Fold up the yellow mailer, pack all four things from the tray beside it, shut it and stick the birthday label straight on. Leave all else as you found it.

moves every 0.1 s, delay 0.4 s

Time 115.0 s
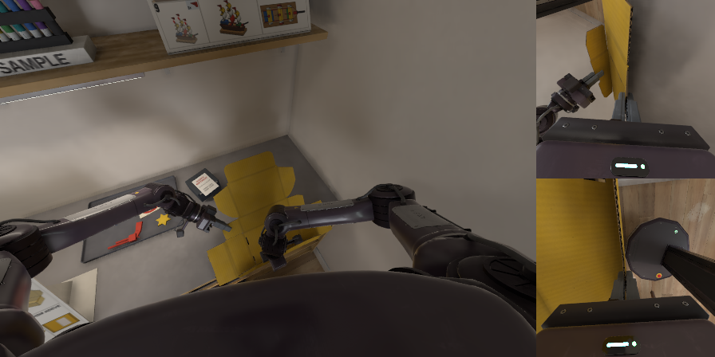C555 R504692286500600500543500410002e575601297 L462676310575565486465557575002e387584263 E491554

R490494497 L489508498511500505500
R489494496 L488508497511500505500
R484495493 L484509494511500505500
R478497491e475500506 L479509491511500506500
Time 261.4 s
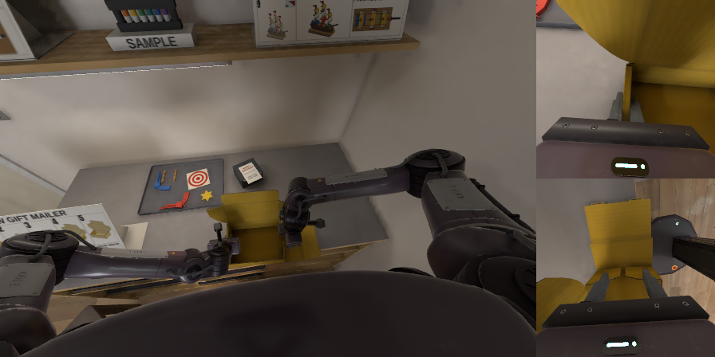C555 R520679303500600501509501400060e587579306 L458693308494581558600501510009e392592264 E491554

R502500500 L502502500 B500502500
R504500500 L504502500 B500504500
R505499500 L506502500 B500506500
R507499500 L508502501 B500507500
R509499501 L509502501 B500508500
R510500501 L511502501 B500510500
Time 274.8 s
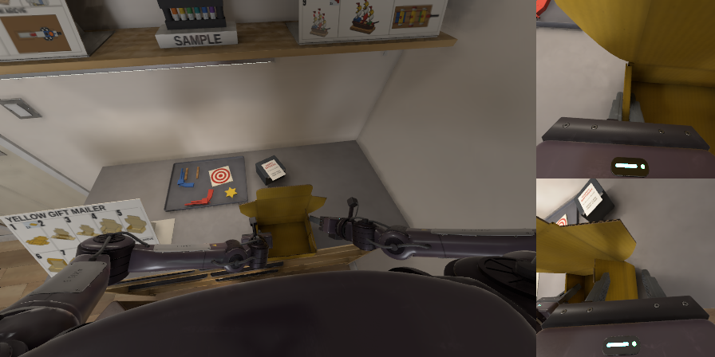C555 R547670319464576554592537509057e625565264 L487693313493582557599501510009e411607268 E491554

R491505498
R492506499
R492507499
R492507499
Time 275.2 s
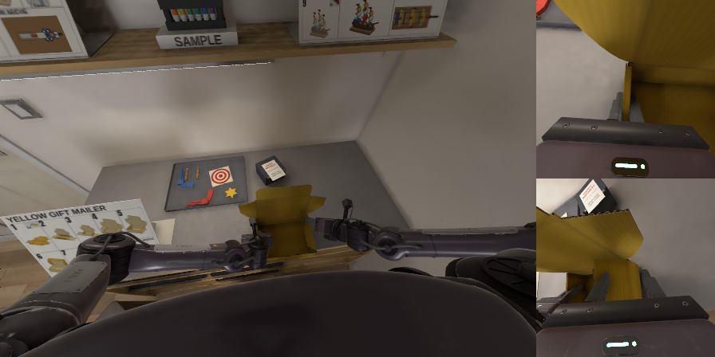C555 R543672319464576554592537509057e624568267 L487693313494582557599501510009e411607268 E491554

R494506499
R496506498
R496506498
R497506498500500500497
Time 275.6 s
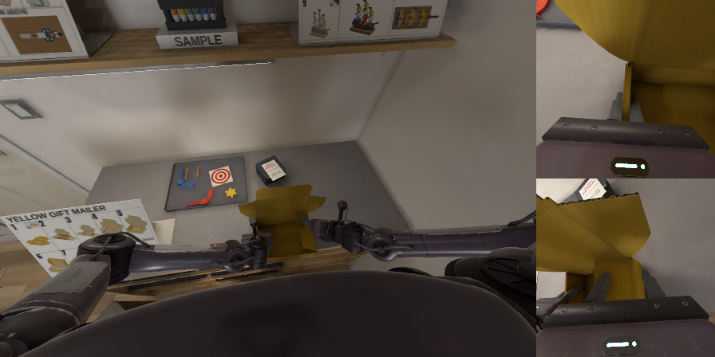C555 R540675319464576554592537509057e622572270 L487693313493582557599501510009e412607268 E491554

R497506499500500499500
R497507499500500498500
R497508499501500497506
R498508499501500497500
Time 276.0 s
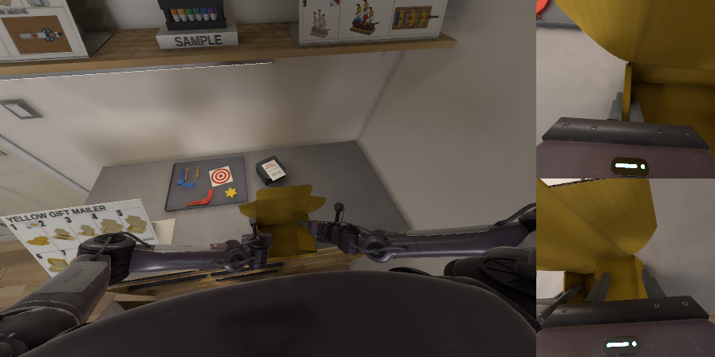C555 R539678318464576554592538509057e621574271 L487693313493582557599501510009e412607268 E491554

hold
hold
hold
R499502499500500497494
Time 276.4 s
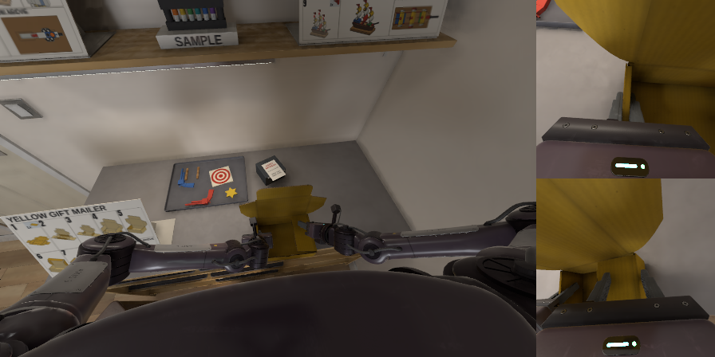C555 R538681318466576554593535509054e619577273 L488693313493582557599501510009e412607268 E491554

R499505499500500494500
R497506499500499493500 L500499499
R497506499501499493495
R498505500501500493500
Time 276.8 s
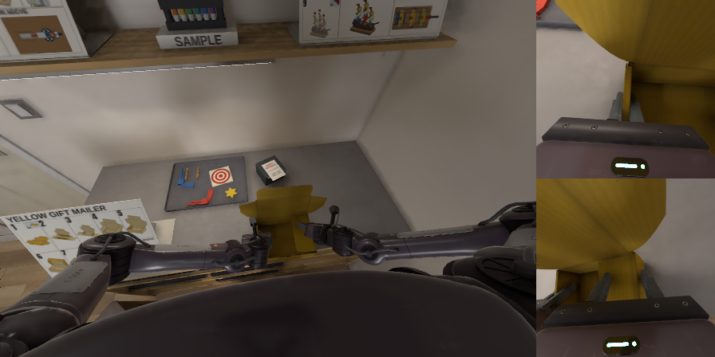C555 R538682318467577555594534509049e619578273 L487693313493582557599501510009e412607268 E491554

R497505499500500493500
R498505499500500494500
R499505499501500494494
R499506499501499494500
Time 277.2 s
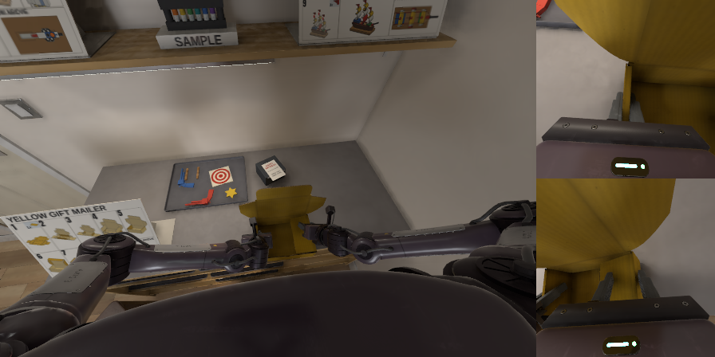C555 R538684319475579555597524510043e616581276 L487693313493582557599501510009e412607268 E491554

R498506499500499494496
R499506499500500495500e493505508
R498506499500500495494
R499506499500499495500
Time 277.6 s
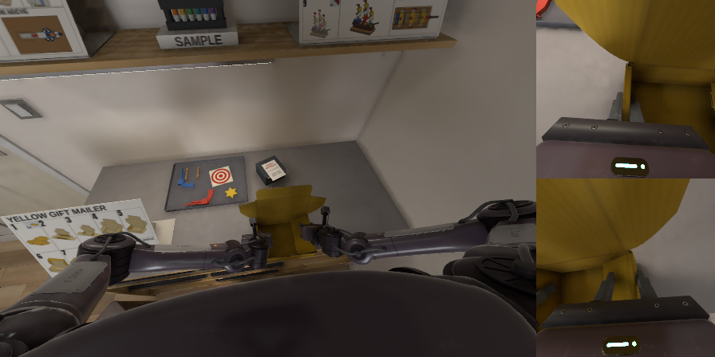C555 R538686319484581556599513510039e614583278 L487693313493582557599501510009e412607268 E491554

R498505499500499496494
R499505499500500497500
R498504498500500497494
R499503498500499497500
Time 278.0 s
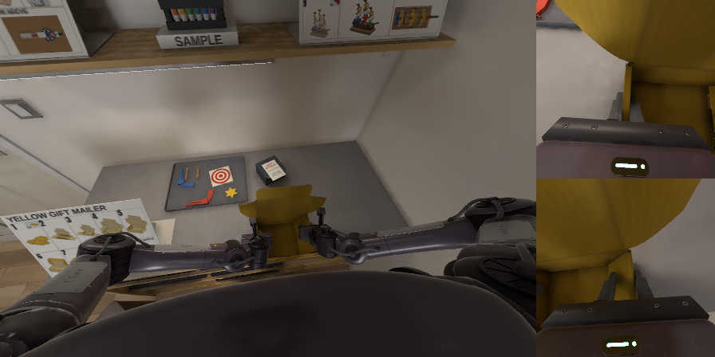C555 R539688319491582557599504510031e611585280 L487693313493582557599501510009e412607268 E491554

R499502497500499497494
R500503497500500497500
R501504498500500496500
R502504498500500496500
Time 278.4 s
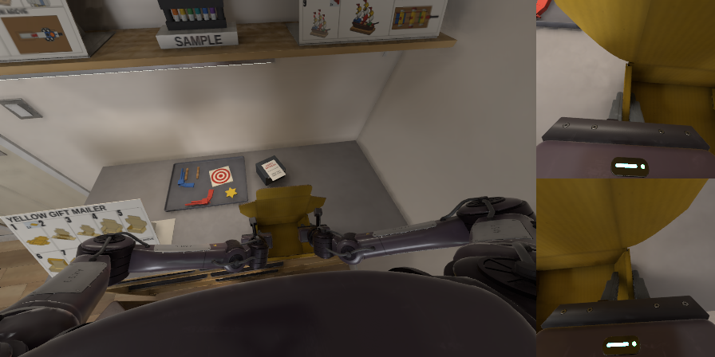C555 R540689319496582557600498510023e610586281 L487693313493582557599501510009e412607268 E491554

R503504498500500496494
R504505498500500495500
R505505498500500494500
R506505498
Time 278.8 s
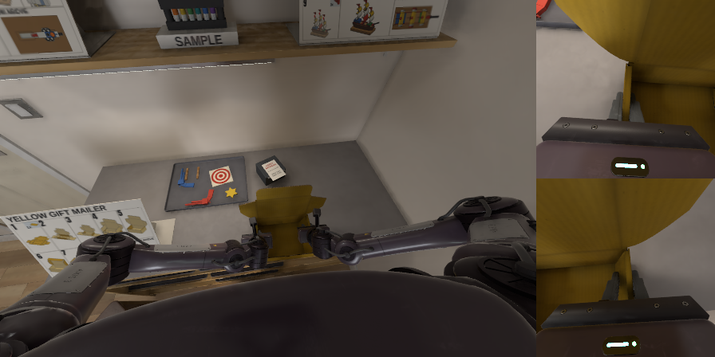C555 R540689319498582558599495510022e610587282 L487693313493582557599501510009e412607268 E491554

hold
hold
R505504498500501496490
R504502499
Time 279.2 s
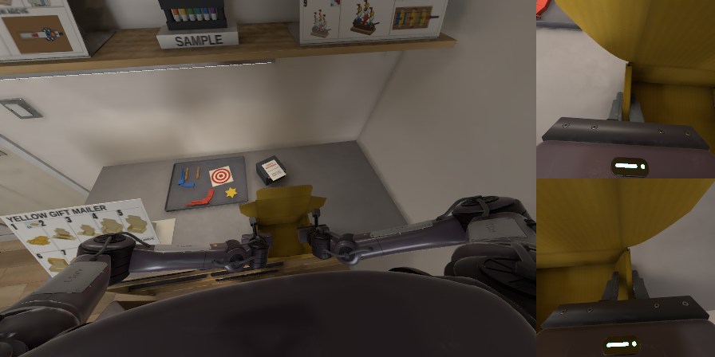C555 R541689319499581558599494511022e610587282 L488693313493582557599501510009e412607268 E491554

R503501499499501497500
R503499500
R503500499500500496490
R503501499500500495490
R503502499500500494490
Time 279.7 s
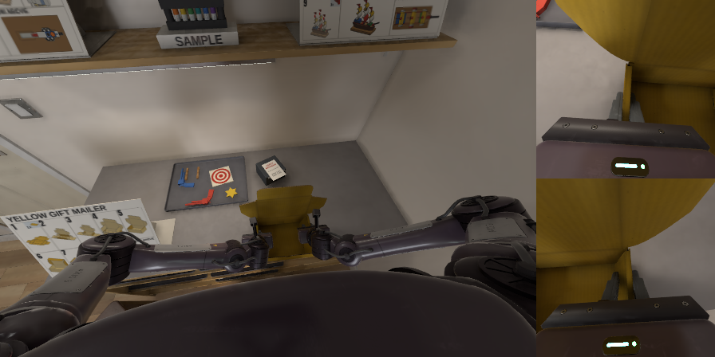C555 R541689319499581558599493510022e610587281 L488693312494582557599501510009e412607268 E491554

hold
hold
R503501498500501496500
R502501498499501498500
R501500498499501499491
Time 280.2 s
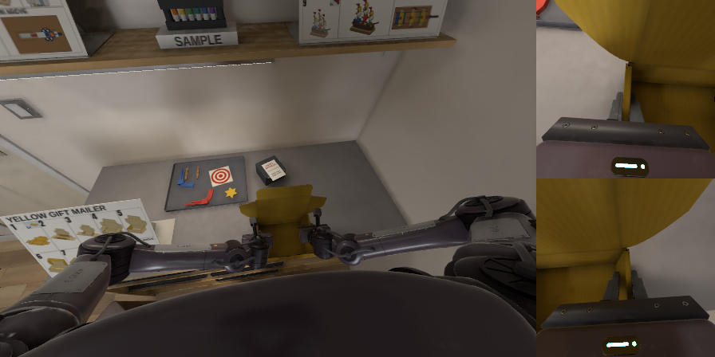C555 R541689319498581558599494511019e610586281 L488693313494582557599500510009e412607268 E491554

R501500499500500500491
R500500499500500501492
R500500499499500501493
R500499499499500501493
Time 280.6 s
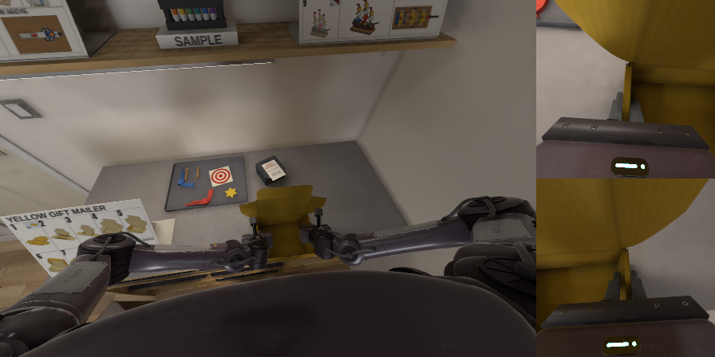C555 R541688319496582558599498510016e611585280 L488693312494582557600501510009e412607268 E491554

R500499499500500502494
R499499499500500501495
R498499499500500500495
R498499499500500500495
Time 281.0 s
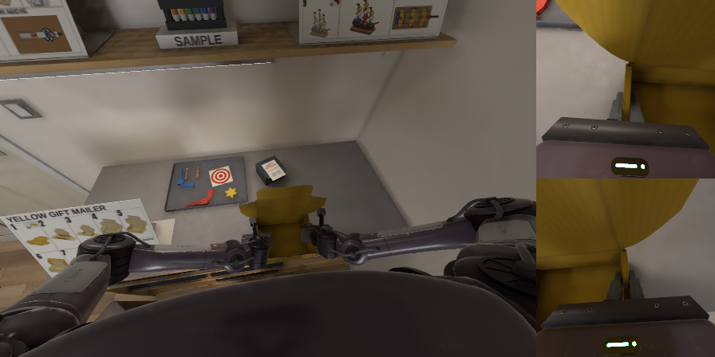C555 R542688319492582557599502511011e612584279 L487693312493582557599501510009e412607268 E491554

hold
R498499499500500500506
R498500499500500499500
R498501499500500498500
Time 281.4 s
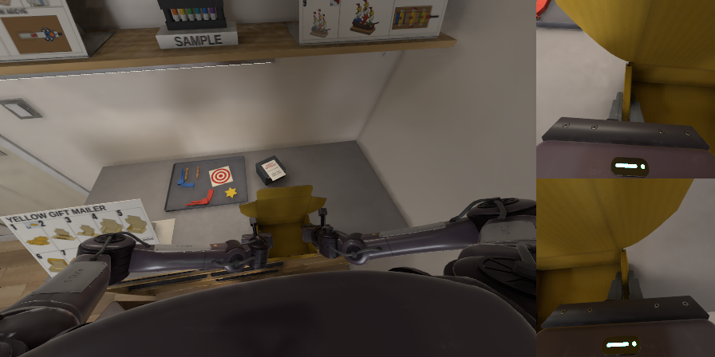C555 R542688319491582557599503510009e613584279 L487693312493582557599501510009e412607268 E491554

R499502499500500497500
R499503499500500497500
R499505499501500496500
R499508500501500496500
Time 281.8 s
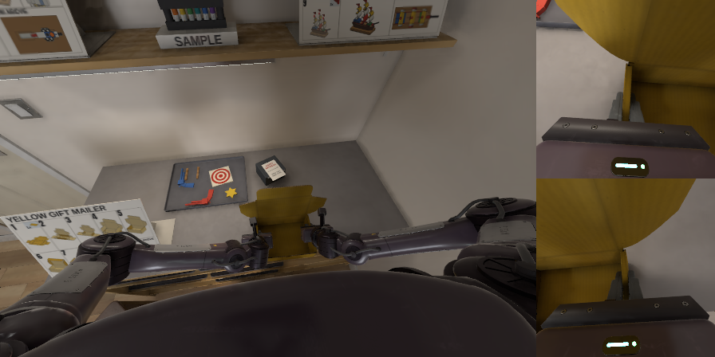C555 R542688319493582557599502510009e613584279 L487693312493582557599501510009e412607268 E491554

R499511500500500495500
R499513500499500495506
R499513499499500496500
R499513499500500496506
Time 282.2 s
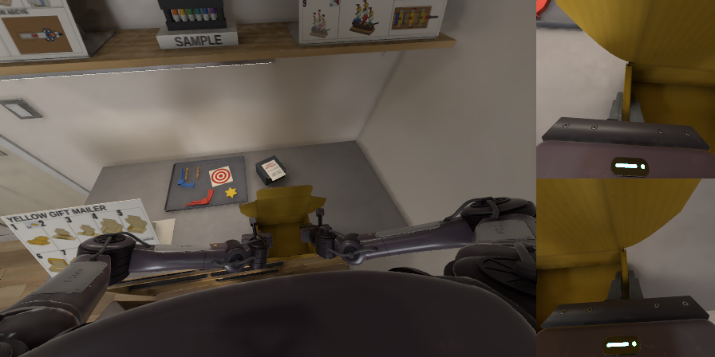C555 R542689319496581558599498510010e611585280 L487693313493582557599501510009e412607268 E491554

R499513499
R499511499500500497500
R498508498
R498509498
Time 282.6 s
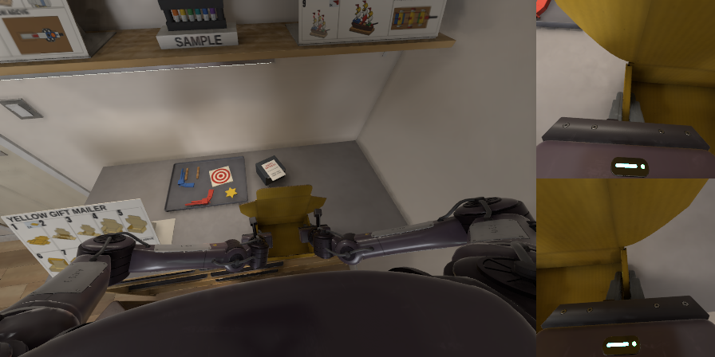C555 R542691320498582558599495510012e610587281 L487693313493582557599501510009e412607268 E491554

R498509498
R498510498
hold
hold
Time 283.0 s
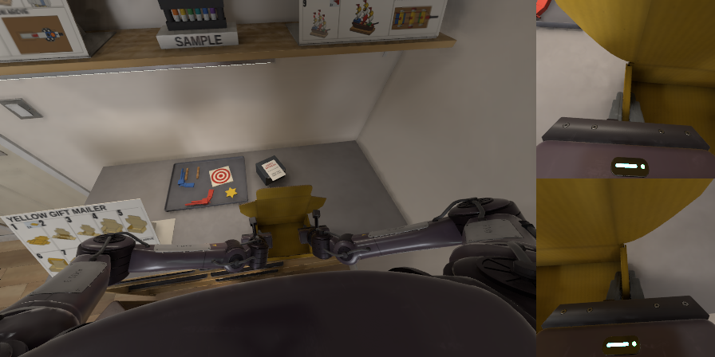C555 R542693320499582557599493511012e608589282 L487693313493582557599501510009e412607268 E491554

hold
R498506498502501499518
R498503498502501501500
R498500498502500502500
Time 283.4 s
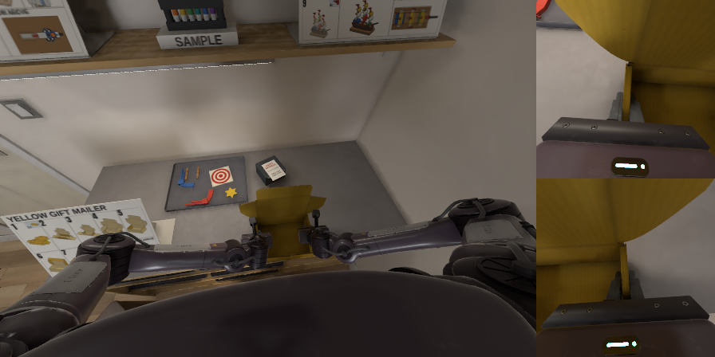C555 R542694320499583556599494511012e608589282 L487693313493582557599501510009e412607268 E491554

R498498498503500502500
R499497498503501501500
R500497498502501501500
R501498499502501502500
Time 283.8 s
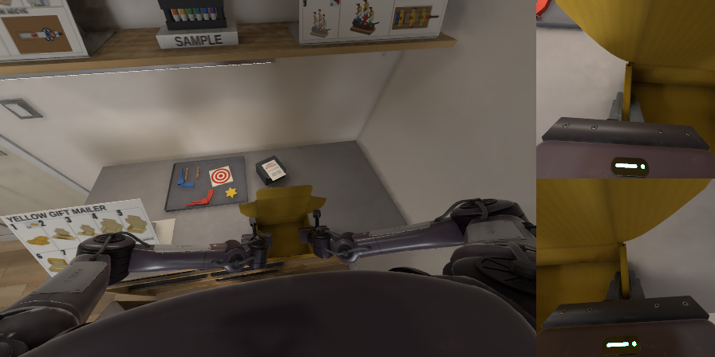C555 R542694319497583555599496511028e610588280 L487693312494582557600501510009e412607268 E491554

R501498499501500502500
L499500499501500500497
L499500499501500500497
hold
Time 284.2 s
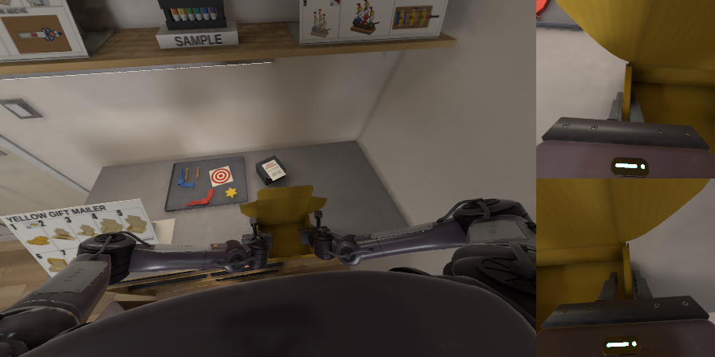C555 R542693318495582557599498510030e610588280 L488693312494582558600501510009e412607268 E491554

R499499499
hold
L499500499500500500497
L499500499500500500497
L499500499501500501497
hold
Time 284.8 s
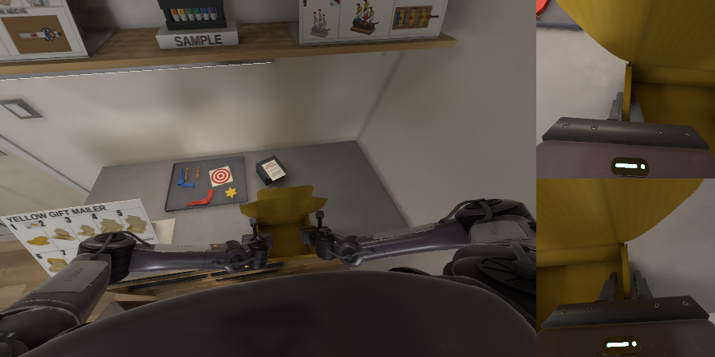C555 R542693318494582557599500510030e610587280 L488693312494581558600500510009e412606268 E491554

hold
hold
hold
Re501501501 L499499499e499504499
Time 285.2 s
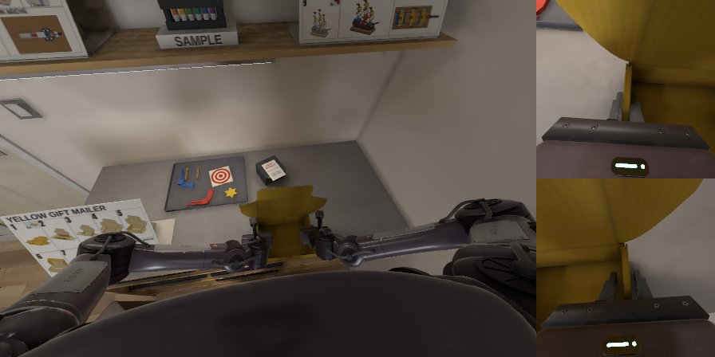C555 R542693318494582557599500510030e610587280 L488693312494581558600501510009e412607268 E491554

Re503502500 Le497507499
R500498499e505504499 Le496508500
Re505504498 Le496509500
Re506506498 Le495512499
Re506508497 Le495514498
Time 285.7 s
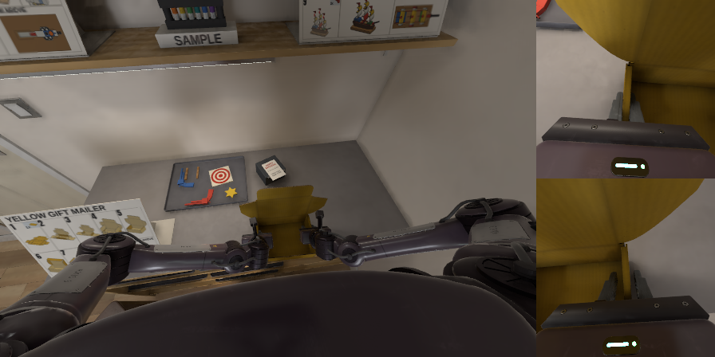C555 R542692318494582557599500510030e610586280 L488692312494581558600501510009e412606268 E491554

Re507508496 L499499500e494516497
Re507509496 Le494518497
Re508510495 Le494520496
Re507510495 Le495521494
